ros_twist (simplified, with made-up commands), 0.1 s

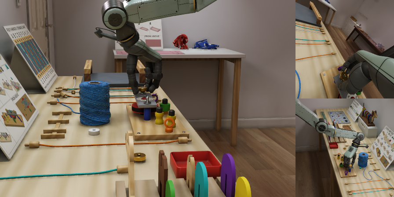R 625 -9 84, 0 -1 -100, -71 -71 0, 36, tips 19 29 149, 30 84 150, 8 84 150, -13 49 80. Camera 514 1228 318, 7 -97 -21, -100 -8 1

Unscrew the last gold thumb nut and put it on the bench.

twist: {linear: {x: 0.000, y: 0.000, z: 0.000}, angular: {x: 0.00, y: 0.00, z: 0.00}}
gripper: {position: 0.024}
thumb: {thumb_x: 0.000, thumb_y: 0.011, thumb_z: 0.000}
index: {index_x: 0.000, index_y: -0.041, index_z: 0.000}
middle: {middle_x: 0.000, middle_y: -0.032, middle_z: 0.000}
ring: {ring_x: 0.000, ring_y: 0.000, ring_z: 0.000}
